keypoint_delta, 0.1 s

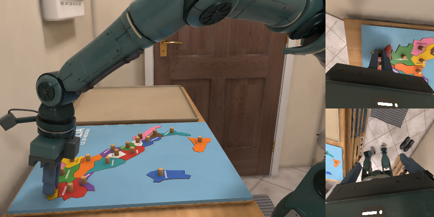R 408 44 1091, 0 100 0, 81 0 59, 110. L -227 341 523, -19 98 1, 6 0 100, 10. Base. Camera 375, 0 32 95, 100 0 0

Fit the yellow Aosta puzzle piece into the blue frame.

R500500500 L500500500501500514499500486
